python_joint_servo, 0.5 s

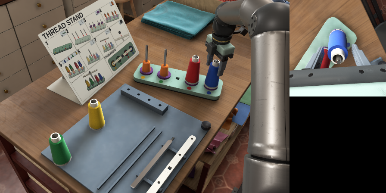R joints 60 44 5 74 -5 62 -114, 384 -524 119, 0 -1 -100, -86 50 0, 64. Torso joints 480. Base. Camera 103 335 762, 42 -60 -68, -81 -59 1
arm.servo_j([1.041, 0.770, 0.090, 1.291, -0.079, 1.082, -1.982])
arm.gripper.move(0.064)
torso.move(0.480)
base.move(0.000, 0.000, 0.000)

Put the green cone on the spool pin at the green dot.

arm.servo_j([1.016, 0.678, 0.099, 1.292, -0.081, 1.172, -1.970])
